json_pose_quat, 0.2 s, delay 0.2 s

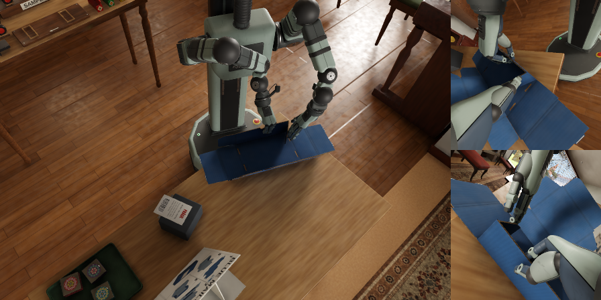R 387 28 833, 9 0 -100, 99 7 9, 0, tips 13 31 104, 18 40 105, 3 40 105, -10 39 102. L 432 180 862, -1 47 -88, -2 88 47, 24, tips 46 -87 63, 22 -119 83, 3 -128 86, -15 -122 82. Base. Camera 1161 -399 2017, -52 16 -84, 28 96 1
{"right": {"position": [0.387, 0.028, 0.833], "rotation": [0.031, 0.682, 0.730, 0.031], "gripper": 0.000, "thumb": [0.013, 0.031, 0.104], "index": [0.018, 0.040, 0.105], "middle": [0.003, 0.040, 0.105], "ring": [-0.010, 0.039, 0.102]}, "left": {"position": [0.432, 0.180, 0.862], "rotation": [0.003, 0.009, -0.970, -0.243], "gripper": 0.024, "thumb": [0.046, -0.087, 0.063], "index": [0.022, -0.119, 0.083], "middle": [0.003, -0.128, 0.086], "ring": [-0.015, -0.122, 0.082]}, "base": [0.000, 0.000, 0.000]}

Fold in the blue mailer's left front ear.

{"right": {"position": [0.387, 0.028, 0.828], "rotation": [0.030, 0.683, 0.729, 0.031], "thumb": [0.017, 0.068, 0.081], "index": [0.015, 0.018, 0.092], "middle": [0.004, 0.028, 0.098], "ring": [-0.009, 0.033, 0.098]}, "left": {"position": [0.425, 0.157, 0.862], "rotation": [0.003, 0.009, -0.970, -0.242], "gripper": 0.025, "thumb": [0.047, -0.087, 0.063], "index": [0.022, -0.121, 0.081], "middle": [0.003, -0.129, 0.085], "ring": [-0.015, -0.122, 0.080]}}
